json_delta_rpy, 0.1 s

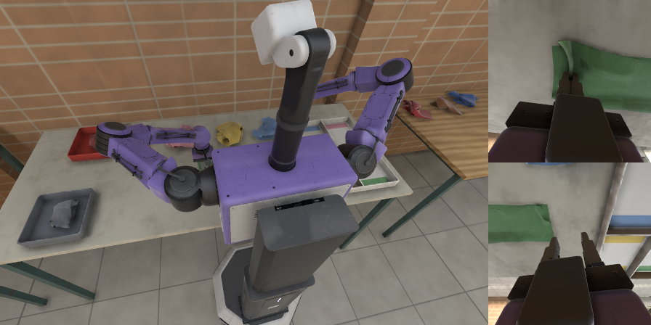R 442 -216 942, 0 0 -100, 15 -99 0, 44. L 429 188 814, 0 0 -100, -2 -100 0, 6. Base. Camera -283 189 1667, 63 -17 -76, -23 -97 3

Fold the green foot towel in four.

{"left": {"grip": 0.00}}
